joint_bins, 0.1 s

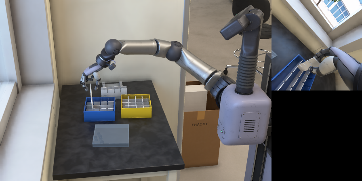R joints 125 41 67 68 -83 -66 30, 635 -214 137, 0 3 -100, 100 -5 0, 25, tips 12 21 104, 19 58 105, 5 58 105, -8 34 55. Torso joints 618. Base. Camera 559 1257 845, -7 -89 -44, -100 8 0

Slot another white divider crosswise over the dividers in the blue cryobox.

125 134 132 128 137 133 126 82 128 128 128 128 128 128 128 128 128 128 128 128 128 128 128 128
